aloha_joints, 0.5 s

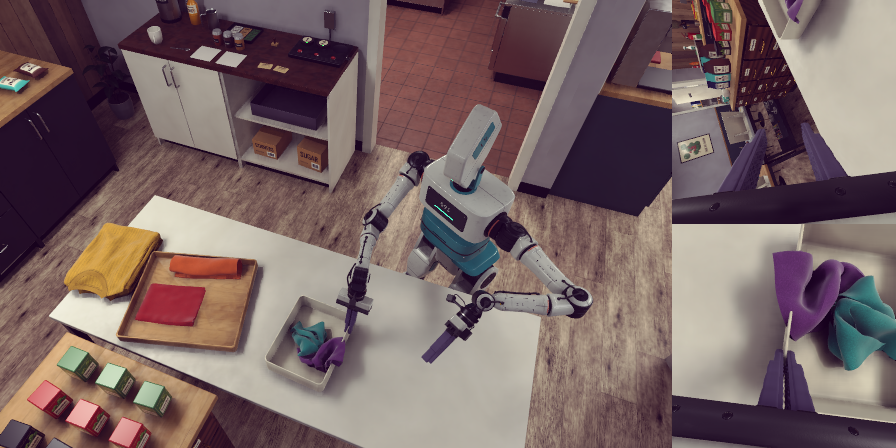R joints 66 -8 -50 47 38 -79 13, 650 51 67, 33 18 -93, 48 -88 0, 4. L joints 105 83 -102 124 43 -51 -29, 569 369 266, 87 2 -50, -50 -1 -87, 51. Torso joints 355. Base. Camera 1187 698 1721, -38 -51 -77, -80 60 -1
[1.828, 1.446, -1.788, 2.171, 0.757, -0.891, -0.508, 0.40, 1.149, -0.143, -0.873, 0.818, 0.655, -1.381, 0.219, 0.03, 0.355, 0.000, 0.000, 0.000]

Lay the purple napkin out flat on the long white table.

[1.827, 1.446, -1.788, 2.170, 0.758, -0.889, -0.509, 0.40, 1.187, -0.235, -0.877, 0.690, 0.633, -1.339, 0.247, 0.00, 0.355, 0.000, 0.000, 0.000]
